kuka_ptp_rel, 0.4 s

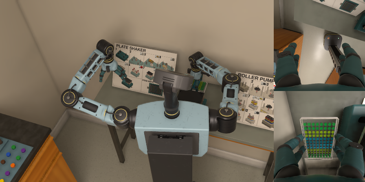R joints 78 15 -89 56 -98 82 56, 583 -105 69, 0 0 -100, -96 26 0, 76, tips 19 -46 131, 19 46 131, -19 46 131, -19 -46 131. L joints 112 78 -82 113 -73 115 -51, 379 347 344, 0 0 -100, 0 -100 0, 112, tips 19 66 131, 19 -66 131, -19 -66 131, -19 66 131. Torso joints 781. Base. Camera -830 -96 1638, 64 17 -75, 12 -99 -12

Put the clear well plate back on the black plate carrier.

R: PTP_REL {A1 4.68, A2 5.10, A3 2.16, A4 12.57, A5 2.20, A6 6.20, A7 7.02}
R: GRIP(60.8)
